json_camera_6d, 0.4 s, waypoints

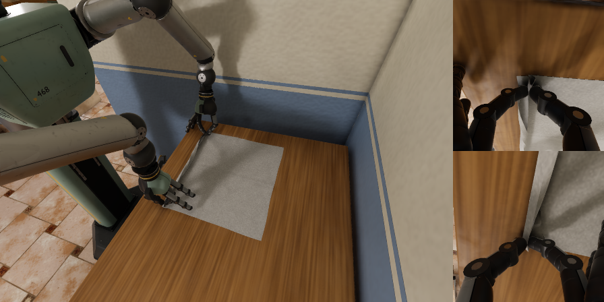R -206 167 718, 6 70 71, 100 -2 -7, 0, tips 0 -11 145, 23 91 139, 0 6 147, -23 88 141. L -88 -87 957, -3 87 49, 94 19 -28, 0, tips 0 10 145, 23 -82 143, 0 -7 147, -23 -83 143. Camera 641, -6 -69 -72
{"right": {"position": [-0.206, 0.167, 0.718], "rotation": [0.039, -0.714, 0.699, 0.997, -0.018, -0.073], "gripper": 0.000, "thumb": [0.000, -0.011, 0.145], "index": [0.023, 0.091, 0.139], "middle": [0.000, 0.006, 0.147], "ring": [-0.023, 0.088, 0.141]}, "left": {"position": [-0.088, -0.087, 0.957], "rotation": [0.339, -0.450, 0.826, 0.940, 0.193, -0.281], "gripper": 0.000, "thumb": [0.000, 0.010, 0.145], "index": [0.023, -0.082, 0.143], "middle": [0.000, -0.007, 0.147], "ring": [-0.023, -0.083, 0.143]}}

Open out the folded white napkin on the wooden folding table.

{"right": {"position": [-0.209, 0.165, 0.718], "rotation": [0.039, -0.718, 0.694, 0.997, -0.017, -0.073], "gripper": 0.045, "thumb": [0.000, -0.032, 0.145], "index": [0.023, 0.102, 0.130], "middle": [0.000, 0.031, 0.146], "ring": [-0.023, 0.101, 0.131]}, "left": {"position": [-0.095, -0.087, 0.963], "rotation": [0.341, -0.446, 0.828, 0.940, 0.182, -0.289], "gripper": 0.054, "thumb": [0.000, 0.040, 0.144], "index": [0.023, -0.103, 0.129], "middle": [0.000, -0.034, 0.146], "ring": [-0.023, -0.102, 0.130]}}
